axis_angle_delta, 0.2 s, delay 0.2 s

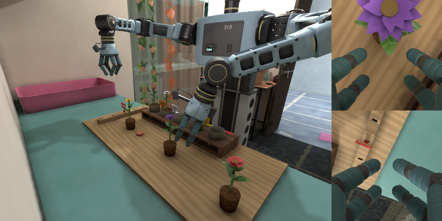R 490 -366 238, 0 0 -100, 42 -91 0, 13, tips 19 -15 131, 19 15 131, -19 14 131, -19 -14 131. L 497 139 96, 17 -30 -94, -87 -50 0, 44, tips 19 30 131, 19 -30 131, -19 -30 131, -19 30 131. Base. Camera 869 454 368, -63 -69 -36, -74 67 0

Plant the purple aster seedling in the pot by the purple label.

right position: 0.0 0.0 0.0; gripper: 1.4; thumb: 0.0 0.0 0.0; index: 0.0 0.1 0.0; ring: 0.0 -0.1 0.0
left position: 1.6 -2.7 -1.9; gripper: 2.8; thumb: 0.0 -0.7 0.0; index: 0.0 0.9 0.0; middle: 0.0 0.9 0.0; ring: 0.0 -0.9 0.0
base: 0.0 0.0 0.0
